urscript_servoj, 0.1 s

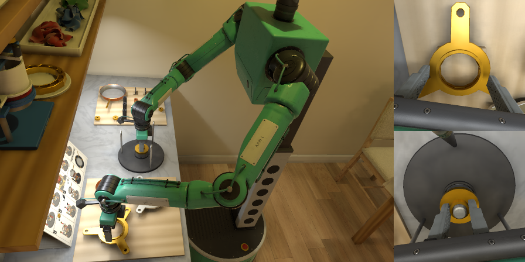R joints 39 11 -66 79 39 -89 58, 536 3 66, 0 0 -100, -1 -100 0, 29. L joints 41 39 -52 65 56 -77 7, 641 397 60, 0 0 -100, -18 -98 0, 92. Torso joints 901. Base. Camera 562 965 1015, -21 -73 -65, -98 15 14
servoj([0.6782, 0.1839, -1.1487, 1.3874, 0.6795, -1.5552, 1.0192]) # right
rq_move(188) # right
servoj([0.7089, 0.6750, -0.9027, 1.1352, 0.9702, -1.3409, 0.1265]) # left
rq_move(41) # left
set_torso([0.901])
set_base([0.000, 0.000, 0.0000])

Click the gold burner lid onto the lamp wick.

servoj([0.6793, 0.1849, -1.1467, 1.3945, 0.6799, -1.5602, 1.0217]) # right
rq_move(208) # right
servoj([0.7076, 0.6762, -0.9026, 1.1381, 0.9697, -1.3406, 0.1278]) # left
set_base([0.000, 0.000, -0.0001])
